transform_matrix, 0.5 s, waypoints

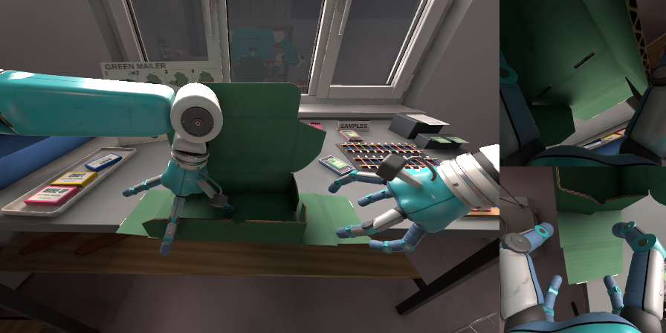R 352 -184 806, 33 46 -82, 68 -72 -12, 95, tips 0 -54 123, 54 0 123, 0 54 123, -54 0 123. L 407 147 766, -1 33 -94, -100 -7 -2, 126, tips 0 102 103, 103 0 101, 0 -104 101, -101 0 104. Base. Head 0 35. Camera 164 0 1042, 82 0 -57, 0 -100 0
right matrix: 0.649 0.685 0.331 0.352 0.523 -0.718 0.459 -0.184 0.552 -0.125 -0.824 0.806; gripper: 0.095; thumb: 0.000 -0.054 0.123; index: 0.054 0.000 0.123; middle: 0.000 0.054 0.123; ring: -0.054 0.000 0.123
left matrix: 0.071 -0.997 -0.009 0.407 -0.940 -0.070 0.334 0.147 -0.334 -0.015 -0.943 0.766; gripper: 0.126; thumb: 0.000 0.102 0.103; index: 0.103 0.000 0.101; middle: 0.000 -0.104 0.101; ring: -0.101 0.000 0.104
base: 0.000 0.000 0.000
head: -0.001 0.611

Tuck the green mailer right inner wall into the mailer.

right matrix: 0.584 0.688 0.432 0.348 0.474 -0.720 0.507 -0.186 0.659 -0.091 -0.746 0.779
left matrix: 0.052 -0.998 -0.023 0.405 -0.933 -0.057 0.355 0.147 -0.356 0.003 -0.934 0.760; thumb: 0.000 0.103 0.102; middle: 0.000 -0.103 0.102
